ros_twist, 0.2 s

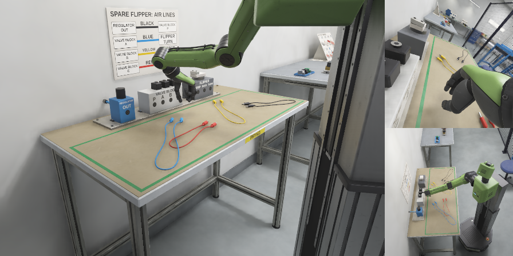R 386 -547 921, 5 -10 -99, -82 -57 2, 22, tips 15 28 124, 24 65 126, 6 65 125, -10 40 66. Base. Camera 155 597 1245, 16 -92 -37, -99 -17 -1

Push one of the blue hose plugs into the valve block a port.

twist: {linear: {x: 0.000, y: 0.000, z: 0.000}, angular: {x: 0.00, y: 0.00, z: 0.00}}
gripper: {position: 0.022}
thumb: {thumb_x: 0.000, thumb_y: 0.000, thumb_z: 0.000}
index: {index_x: 0.000, index_y: 0.000, index_z: 0.000}
middle: {middle_x: 0.000, middle_y: 0.000, middle_z: 0.000}
ring: {ring_x: 0.000, ring_y: 0.000, ring_z: 0.000}
cmd_vel: {linear: {x: -0.002, y: 0.000}, angular: {z: 0.01}}
